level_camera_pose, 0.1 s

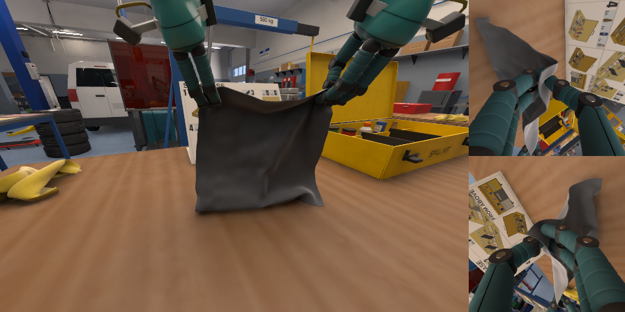R 169 6 301, -17 83 53, -11 52 -85, 0, tips 0 -6 145, 12 1 146, -12 3 147. L -45 8 305, 18 83 53, -11 -52 85, 0, tips 0 6 146, 12 -4 147, -12 -5 148. Base. Head 0 22. Camera 1077, 0 37 93, 100 0 0
R542501325483583553489552415000t500500500i500500500m500500500 L489502326518583553489448585000t500500500i500500500m500500500 B500500500 E500500

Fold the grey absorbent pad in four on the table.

R542506330483583553489552415000t500515492i500488494m500487494 L489506331518583553489448585000t500481490i500514493m500515493 E500499
